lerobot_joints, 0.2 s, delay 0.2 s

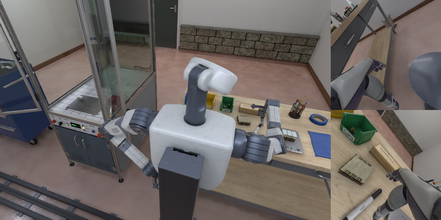R joints 50 26 -23 55 33 -62 -8, 740 -362 976, 1 -11 -99, 99 14 0, 96, tips 15 -13 123, 21 106 124, 4 106 126, -13 107 122, -28 104 102. L joints 24 53 -112 112 -36 -34 72, 159 139 729, 0 0 -100, -52 86 0, 96, tips 15 12 123, 21 -106 124, 4 -106 125, -13 -107 122, -28 -104 102. Torso joints 821. Base. Camera -498 -86 1860, 75 27 -60, 34 -94 0
{"right_j1.pos": 49.8, "right_j2.pos": 26.5, "right_j3.pos": -22.8, "right_j4.pos": 55.4, "right_j5.pos": 33.2, "right_j6.pos": -61.9, "right_j7.pos": -8.1, "right_grip.pos": 100, "right_thumb_x.pos": 14.8, "right_thumb_y.pos": -12.5, "right_thumb_z.pos": 122.8, "right_index_x.pos": 20.8, "right_index_y.pos": 105.9, "right_index_z.pos": 124.1, "right_middle_x.pos": 3.8, "right_middle_y.pos": 106.4, "right_middle_z.pos": 125.6, "right_ring_x.pos": -12.7, "right_ring_y.pos": 106.6, "right_ring_z.pos": 121.7, "right_little_x.pos": -28.2, "right_little_y.pos": 104.3, "right_little_z.pos": 101.9, "left_j1.pos": 24.2, "left_j2.pos": 53.4, "left_j3.pos": -111.8, "left_j4.pos": 112.4, "left_j5.pos": -36.1, "left_j6.pos": -33.8, "left_j7.pos": 71.9, "left_grip.pos": 100, "left_thumb_x.pos": 15.1, "left_thumb_y.pos": 12.0, "left_thumb_z.pos": 123.1, "left_index_x.pos": 21.1, "left_index_y.pos": -105.7, "left_index_z.pos": 124.2, "left_middle_x.pos": 4.0, "left_middle_y.pos": -106.2, "left_middle_z.pos": 125.3, "left_ring_x.pos": -12.5, "left_ring_y.pos": -106.9, "left_ring_z.pos": 121.5, "left_little_x.pos": -28.1, "left_little_y.pos": -104.4, "left_little_z.pos": 102.2, "t1.pos": 821.3, "forward.pos": 0.0, "left.pos": 0.0, "turn_left.pos": 0.0}

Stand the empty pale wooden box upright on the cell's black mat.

{"right_j1.pos": 52.8, "right_j2.pos": 18.0, "right_j3.pos": -26.4, "right_j4.pos": 50.3, "right_j5.pos": 28.5, "right_j6.pos": -59.6, "right_j7.pos": -5.3, "right_grip.pos": 100, "right_thumb_x.pos": 14.9, "right_thumb_y.pos": -13.4, "right_thumb_z.pos": 122.4, "right_index_x.pos": 20.9, "right_index_y.pos": 106.3, "right_index_z.pos": 123.5, "right_middle_x.pos": 3.8, "right_middle_y.pos": 107.2, "right_middle_z.pos": 125.3, "right_ring_x.pos": -12.6, "right_ring_y.pos": 105.8, "right_ring_z.pos": 121.8, "right_little_x.pos": -28.2, "right_little_y.pos": 104.3, "right_little_z.pos": 101.9, "left_j1.pos": 24.2, "left_j2.pos": 53.4, "left_j3.pos": -111.7, "left_j4.pos": 112.4, "left_j5.pos": -36.1, "left_j6.pos": -33.9, "left_j7.pos": 71.9, "left_grip.pos": 100, "left_thumb_x.pos": 15.0, "left_thumb_y.pos": 12.0, "left_thumb_z.pos": 123.1, "left_index_x.pos": 21.1, "left_index_y.pos": -105.6, "left_index_z.pos": 124.2, "left_middle_x.pos": 4.0, "left_middle_y.pos": -106.2, "left_middle_z.pos": 125.3, "left_ring_x.pos": -12.6, "left_ring_y.pos": -106.9, "left_ring_z.pos": 121.5, "left_little_x.pos": -28.2, "left_little_y.pos": -104.3, "left_little_z.pos": 102.2, "t1.pos": 821.3, "forward.pos": 0.0, "left.pos": 0.2, "turn_left.pos": 0.0}
